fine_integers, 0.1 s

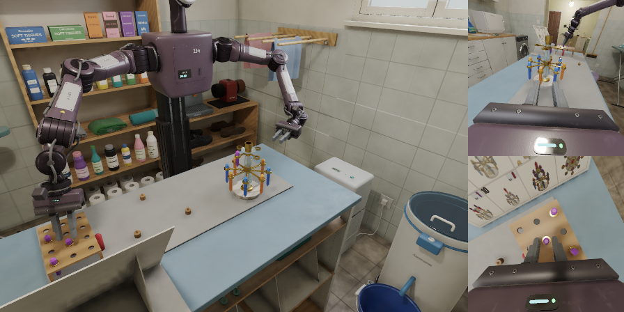R 559 -667 944, 32 -13 -94, -40 -92 0, 25. L 536 188 976, 25 -95 -17, -97 -25 0, 25. Base. Camera 1290 -660 1521, -68 54 -49, 62 79 1
55862,-66748,94429,29669,-6138,5241,2484,53605,18812,97568,15339,-11831,12966,2481,0,0,0

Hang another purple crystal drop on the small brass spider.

56106,-66811,93267,29662,-6144,5260,2484,53595,18803,97579,15330,-11828,12970,2481,-4,-4,-4
